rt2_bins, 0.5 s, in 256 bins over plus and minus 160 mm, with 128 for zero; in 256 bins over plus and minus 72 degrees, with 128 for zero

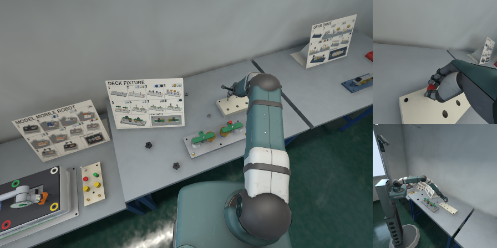R 775 -76 91, 16 23 -96, 89 -46 3, 12, tips 15 30 125, 24 58 126, 6 57 126. Base. Head 2 58. Camera 9 175 948, 53 2 -85, 3 -100 0

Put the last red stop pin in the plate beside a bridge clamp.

0 128 128 139 128 128 128 255 129 140 124 127 125 126 128 124 126 128 128 128 128 128
